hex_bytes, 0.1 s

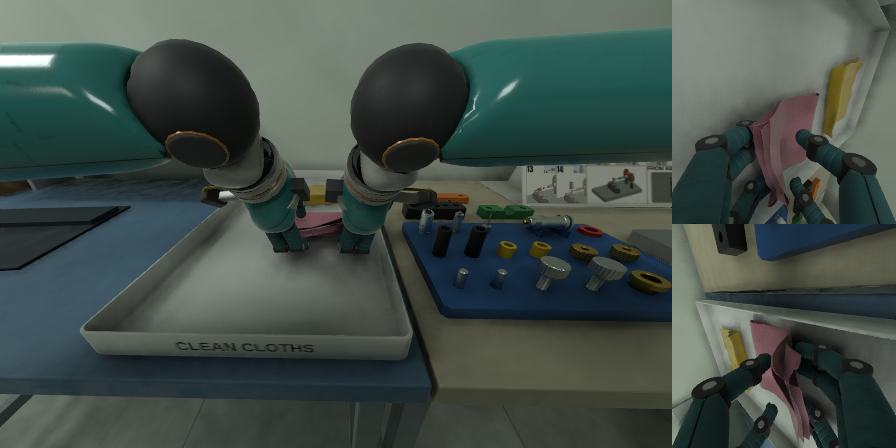R 23 177 323, -10 73 68, -1 68 -73, 24, tips 0 -21 145, 12 20 146, -12 20 147. L -61 175 323, 12 73 68, 1 -68 73, 25, tips 0 21 145, 12 -20 147, -12 -20 146. Base. Head 0 28. Camera 1063, 0 48 88, 100 0 0

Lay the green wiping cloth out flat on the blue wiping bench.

7FA8417C7800800800CE58008008008008008008008008007FF7C67C6800800800CD0800800800800800800800800800800800800800800
